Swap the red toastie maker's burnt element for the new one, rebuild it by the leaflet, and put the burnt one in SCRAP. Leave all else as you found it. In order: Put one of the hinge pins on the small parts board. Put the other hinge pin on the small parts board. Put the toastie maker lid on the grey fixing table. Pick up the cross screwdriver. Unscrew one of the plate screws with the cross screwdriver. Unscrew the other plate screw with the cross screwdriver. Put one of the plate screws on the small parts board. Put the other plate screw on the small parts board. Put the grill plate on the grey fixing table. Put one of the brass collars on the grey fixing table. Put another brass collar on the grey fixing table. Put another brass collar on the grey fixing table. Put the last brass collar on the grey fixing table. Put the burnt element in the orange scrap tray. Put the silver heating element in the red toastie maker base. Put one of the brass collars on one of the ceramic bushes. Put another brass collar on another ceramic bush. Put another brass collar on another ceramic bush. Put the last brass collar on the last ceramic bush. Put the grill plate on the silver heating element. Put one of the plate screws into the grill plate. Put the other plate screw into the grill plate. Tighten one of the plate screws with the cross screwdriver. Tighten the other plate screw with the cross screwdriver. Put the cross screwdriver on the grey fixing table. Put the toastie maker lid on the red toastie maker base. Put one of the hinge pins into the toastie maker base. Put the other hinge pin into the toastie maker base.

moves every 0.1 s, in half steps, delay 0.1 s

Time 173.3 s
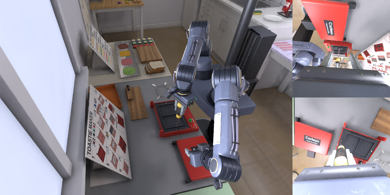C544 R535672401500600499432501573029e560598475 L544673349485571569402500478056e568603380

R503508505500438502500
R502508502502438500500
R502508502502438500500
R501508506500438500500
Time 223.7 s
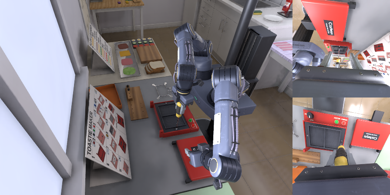C544 R535670401500600501545501411029e544604479 L544673349485571569402500478056e568603380

hold
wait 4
R502498502500506500500
R502498502500538500500
R502498502500572500500
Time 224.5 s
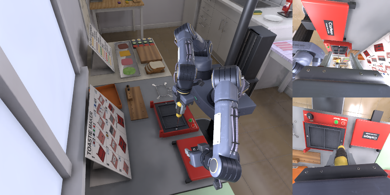C544 R535670401500600501536501407029e544604479 L544673349485571569402500478056e568603380

R500498502500592500500
R502498500500594500500
R502498502500596500500
R502498502500596500500
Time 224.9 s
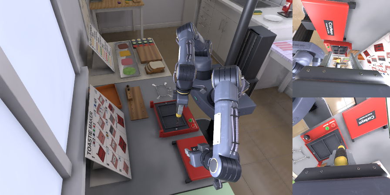C544 R535670401501600500471501404029e547603478 L544673349485571569402500478056e568603380

R501498506498596500500
R501498504498598500500
R502498502500594500500
R504498503500596500500
